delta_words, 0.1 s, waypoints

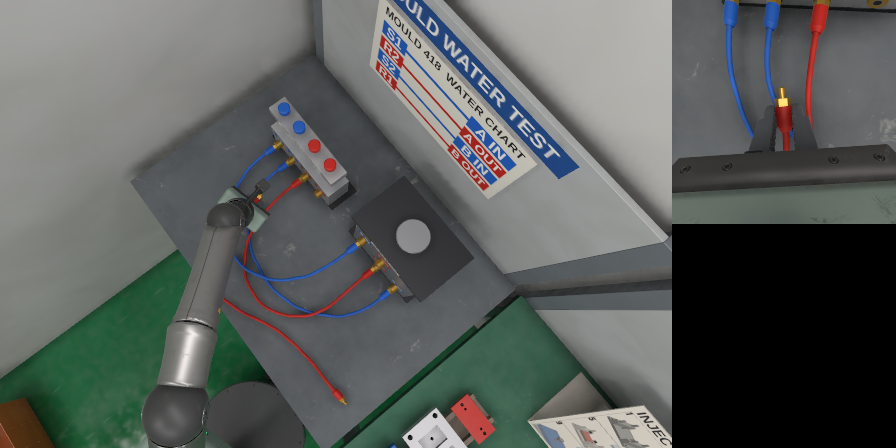R -202 1043 270, 9 90 42, 78 20 -59, 17. Camera 1137, 1 98 20, 100 -1 0

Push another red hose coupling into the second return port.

R right 73 down 14 near 9 cw 9 tipleft 2 close 16
